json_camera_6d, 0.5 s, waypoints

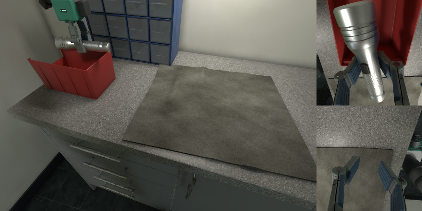R 414 28 309, 0 71 70, -41 64 -65, 34. L -236 -187 495, 0 72 70, 9 -69 72, 24. Base. Head 14 44. Camera 538, 0 -72 -70
{"right": {"position": [0.414, 0.028, 0.309], "rotation": [0.913, 0.287, -0.289, -0.408, 0.639, -0.652], "gripper": 0.034}, "left": {"position": [-0.236, -0.187, 0.495], "rotation": [-0.996, -0.061, 0.069, 0.092, -0.692, 0.716], "gripper": 0.024}, "base": [0.000, 0.000, 0.000], "head": [0.245, 0.770]}

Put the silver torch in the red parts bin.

{"right": {"position": [0.414, 0.028, 0.309], "rotation": [0.913, 0.288, -0.289, -0.408, 0.639, -0.652], "gripper": 0.034}, "left": {"position": [-0.317, -0.213, 0.521], "rotation": [-0.959, -0.196, 0.206, 0.284, -0.669, 0.687], "gripper": 0.000}, "base": [0.000, 0.000, 0.000], "head": [0.244, 0.773]}
